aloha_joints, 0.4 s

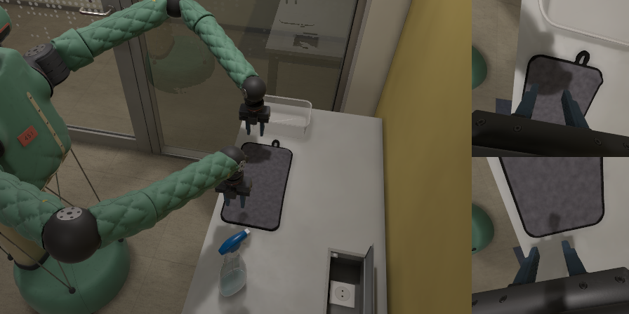R joints 105 25 -114 93 99 -70 -26, 836 -23 113, 6 0 -100, 100 0 6, 40. L joints 107 49 -118 97 97 -72 134, 837 325 113, 6 1 -100, 100 -1 6, 40. Torso joints 560. Camera 1016 -820 1220, -15 66 -73, 98 22 0
[1.874, 0.853, -2.054, 1.685, 1.689, -1.258, 2.340, 0.37, 1.825, 0.429, -1.982, 1.616, 1.730, -1.228, -0.450, 0.36, 0.560]

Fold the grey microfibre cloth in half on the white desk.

[1.899, 0.895, -2.059, 1.766, 1.717, -1.306, 2.369, 0.37, 1.841, 0.456, -1.978, 1.698, 1.768, -1.252, -0.409, 0.36, 0.560]
